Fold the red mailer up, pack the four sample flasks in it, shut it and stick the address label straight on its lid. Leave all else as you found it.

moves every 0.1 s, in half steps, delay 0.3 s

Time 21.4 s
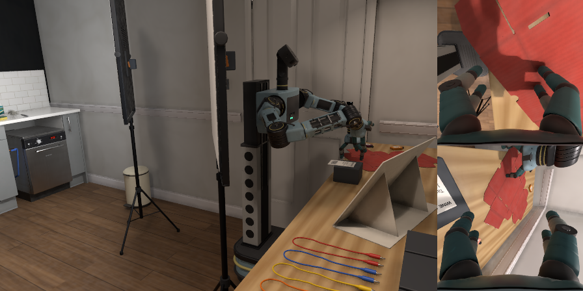C515 R663594626555557561539418541112t519434631i519566631m481566631r481434631e558582599 L678640698500600498587499451088t519552631i519448631m481449631r481552631e684585775

Lt500496500
Lt500497501i500504501m500503501r500496501
L499498502500500500500t500495500i500508501m500507501r500493501
L504488501501500502500t500498501i500504502m500504502r500496502
L512476498t500506501i500493501m500493501r500506501
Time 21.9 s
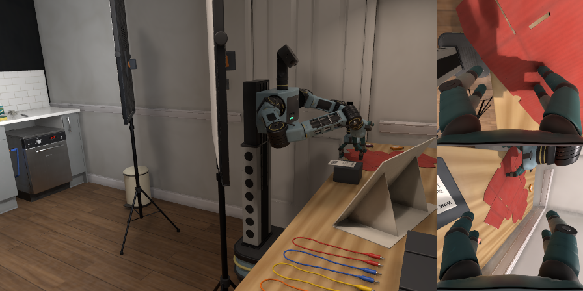C515 R663594626555557561539418541112t519434631i519566631m481566631r481434631e558582599 L677640698501600498586499449087t519552631i519449631m481449631r481551631e684585775

L523474493501492504500t500514500i500483500m500483500r500516500
L534480488501482502500t500515499i500482499m500482499r500517499
L547490482501470502500
L558496478500460500500
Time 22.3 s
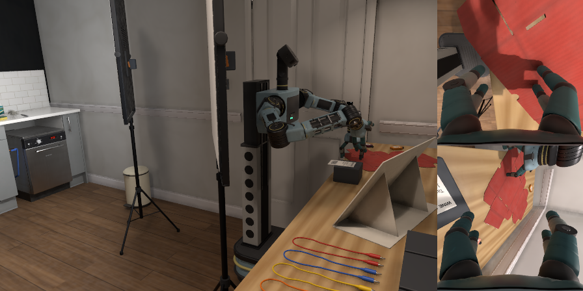C515 R663594626555557561539418541112t519434631i519566631m481566631r481434631e558582599 L679638698500600498586499450094t519557632i519446633m481446633r481555633e684584775

L568498475500454500500
L573500473500452500500
L579502472500454500500
L579506472500456500500
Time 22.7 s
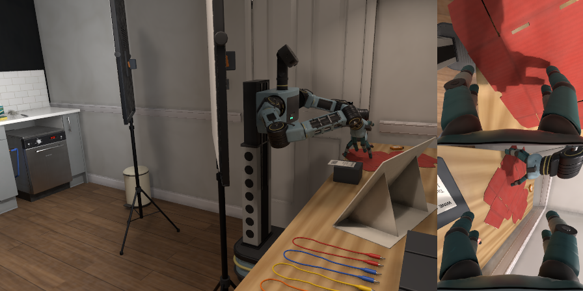C515 R663594626555557561539418541112t519434631i519566631m481566631r481434631e558582599 L688637694499600499595501468112t519566631i519434631m481434631r481566631e685583771

L578506474499460498500
L570508476499464498500
L551506482499474498500
hold
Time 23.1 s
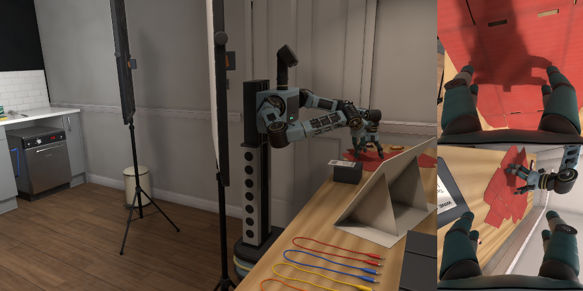C515 R663594626555557561539418541112t519434631i519566631m481566631r481434631e558582599 L702637689498600499600502494112t519566631i519434631m481434631r481566631e685583764

hold
L502498501
hold
hold
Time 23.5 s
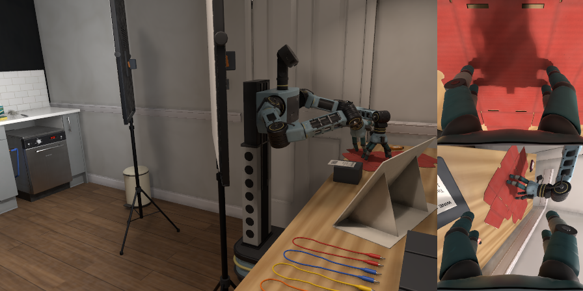C515 R664594626555557561539418541112t519434631i519566631m481566631r481434631e558582599 L708638686498600499600502505112t519566631i519434631m481434631r481566631e685583759

L499500502
L499504502
L497506503
L497508503
L497508503
L496508501
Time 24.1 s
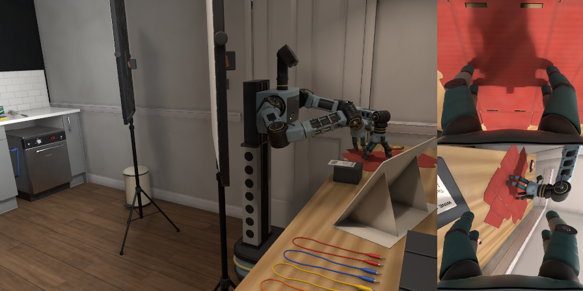C515 R663594626555557561539418541112t519434631i519566631m481566631r481434631e558582599 L709638686499600499600501505112t519566631i519434631m481434631r481566631e685583759

L498508501
L498508501
L499510502
L499500502
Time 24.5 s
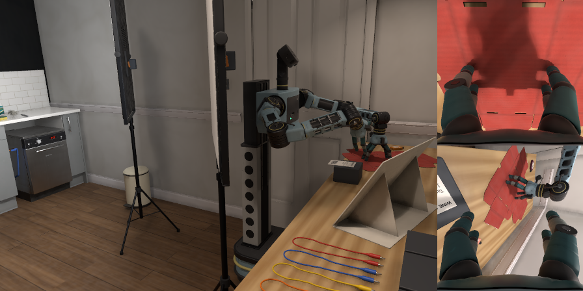C515 R663594626555557561539418541112t519434631i519566631m481566631r481434631e558582599 L708640686499600499600501505112t519566631i519434631m481434631r481566631e684584759

Lr500499500
Li500501500
hold
Lr500499500
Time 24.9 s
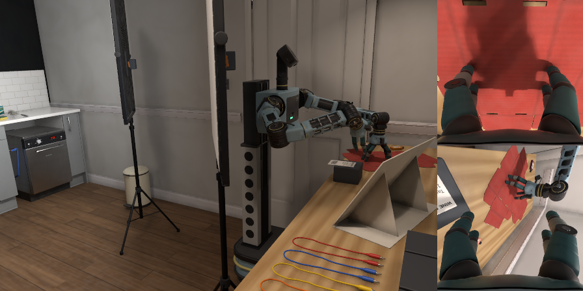C515 R663594626555556561539418541112t519434631i519566631m481566631r481434631e558582599 L708640686499600499600501505112t519567631i519433631m481434631r481567631e684584760

Lt499499501
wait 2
L498502501
Lt500499500
L498504501
L494504502500502500500
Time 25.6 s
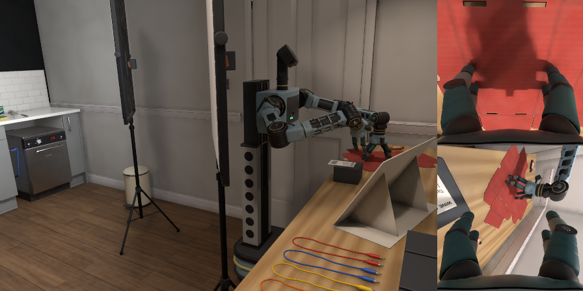C515 R663594626555557561539418541112t519434631i519566631m481566631r481434631e558582599 L708640686499600499600501505112t518566631i519434631m481434631r481566631e684584760

L489504504500506500500t500498500r500498501
L480502504501508502500i500499500
L474502504501510502500
L470504505501512502500
L470504505500512500500m500500499
L470504505500512500500
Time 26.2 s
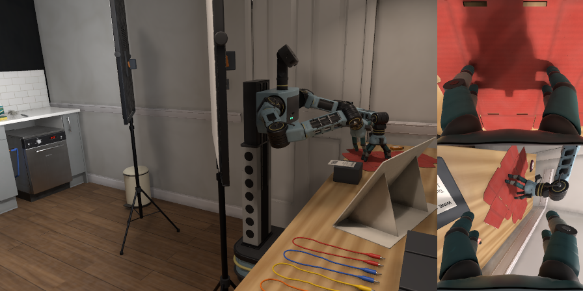C515 R663594626555557561539418541112t519434631i519566631m481566631r481434631e558582599 L707640686499600499600501502112t518566631i519434631m481434631r481567631e684584760

L470504505501512502500r500497502
L472504504501512502500
L476504503501510502500t500499501
L482504503i500501499r500495502
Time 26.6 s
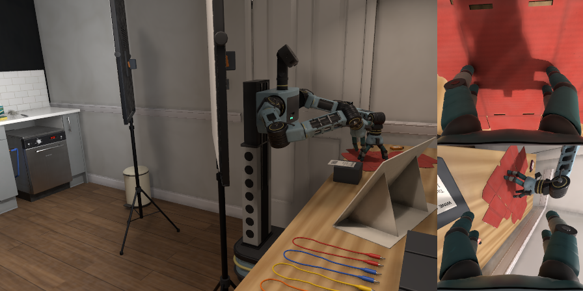C515 R663594626555557561539418541112t519434631i519566631m481566631r481434631e558582599 L703640687500600499600500497112t518566631i519433631m481434631r481567631e684584762

L490504503501504502500
Lm500500501
Lr500494502
hold
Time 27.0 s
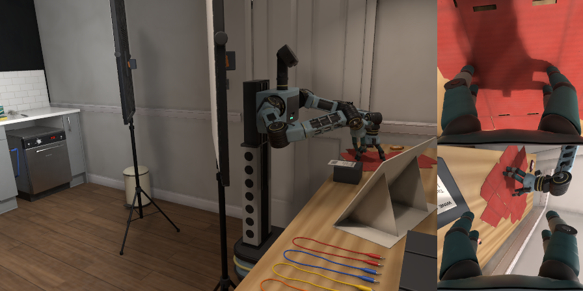C515 R663594626555557561539418541112t519434631i519566631m481566631r481434631e558582599 L699640687499600499600500491112t518567631i519434631m481434630r481568631e684585763

Li500500501
L501498502500500500500r500494502
L506492500r500493502
L515490500501496502500t500498501
L527492500499492502500
L537496503498488501500t500501500r500501500
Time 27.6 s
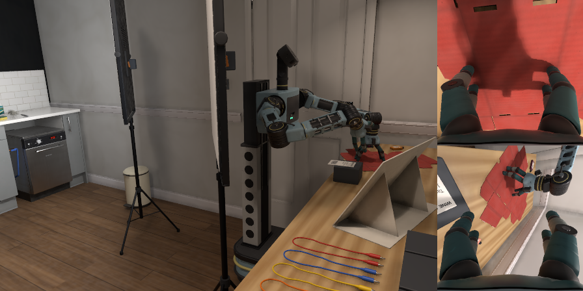C515 R663594626555557561539418541112t519434631i519566631m481566631r481434631e558582599 L699640687500600499600500491112t519566631i519434631m481434631r481566631e684585763

L542500502498488499500t500501499r500504499
L538500501499490498500
L523500501r500503499
hold
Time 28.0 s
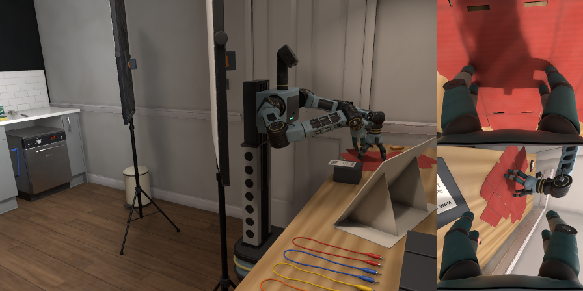C515 R663594626555557561539418541112t519434631i519566631m481566631r481434631e558582599 L704639687499600499600501496112t519565632i519434631m481434631r481562632e685584761

hold
hold
hold
Lt500510496i500490495m500490495r500511495
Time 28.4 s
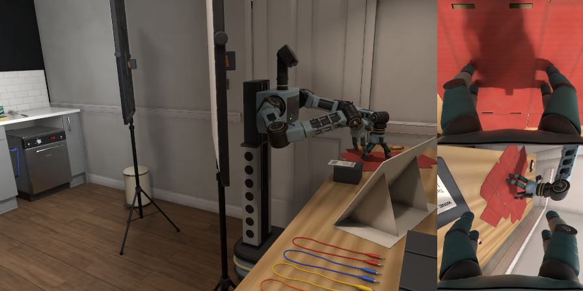C515 R663594626555557561539418541112t519434631i519566631m481566631r481434631e558582599 L708640687499600499600501499112t519566631i519434631m481434631r481565632e685583760

Lt500511495i500489495m500489495r500512495
Li500490495r500510495
Lt500504498m500495497
hold
hold
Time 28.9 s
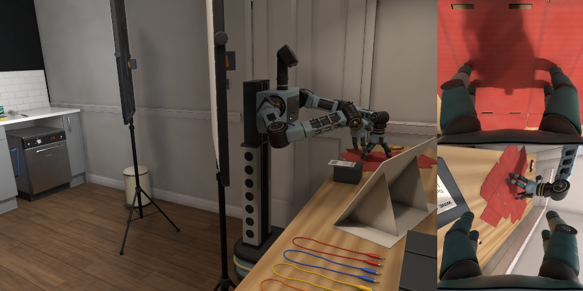C515 R663594626555557561539418541112t519434631i519566631m481566631r481434631e558582599 L708640687499600499600501499112t519575627i519426628m481426628r481574628e685583760

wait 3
L498500501
L498504501
L498508501
L496510501
L497510503
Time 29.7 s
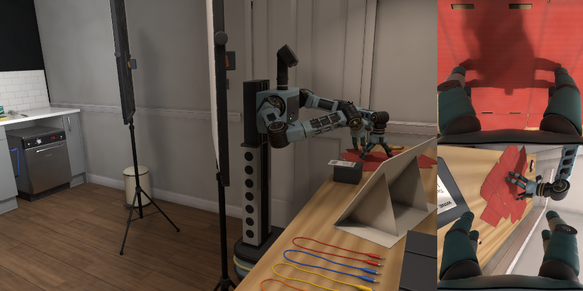C515 R663594626555557561539418541112t519434631i519566631m481566631r481434631e558582599 L708640687499600499600501499112t519577626i519423626m481423626r481577626e685583760

L497510503499498498500
L497510503
L497510503499500498500
L499500502500500500500
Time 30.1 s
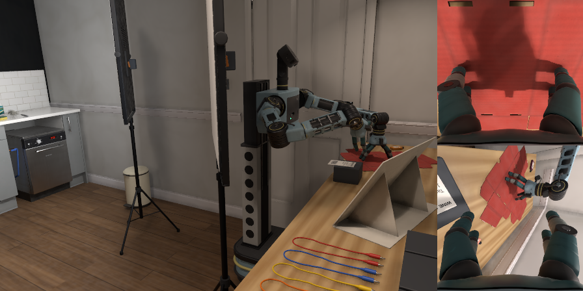C515 R663594626555557561539418541112t519434631i519566631m481566631r481434631e558582599 L708641687499600499600501499112t519577626i519423626m481423626r481577626e684584760

Lt500499500m500501501r500499501
Lt500498500i500501501r500498501
hold
L499500502t500498501m500502501r500498501
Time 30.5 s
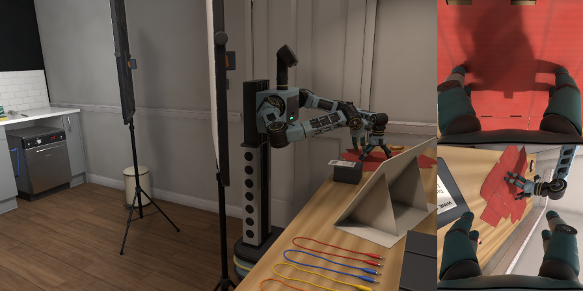C515 R663594626555557561539418541112t519434631i519566631m481566631r481434631e558582599 L707642687500600498600500499112t519578626i519423626m481423626r481578626e684584761

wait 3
L499502502
L496502501500502500500
L492504500500506500500
L485502500500510500500
L479502498500514500500
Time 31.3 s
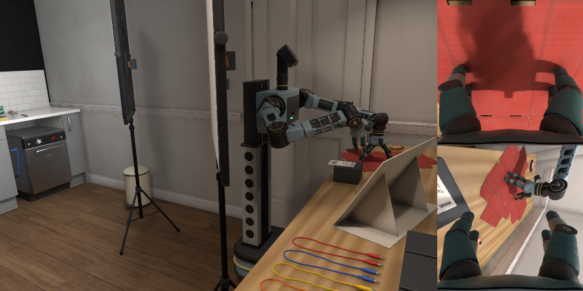C515 R663594626555557561539418541112t519434631i519566631m481566631r481434631e558582599 L707642687500600498600500499112t519576626i519423626m481423626r481577626e684584761

L477504499500516500500
L474504497500516500500
L475504499500518500500
L473504502500520500500
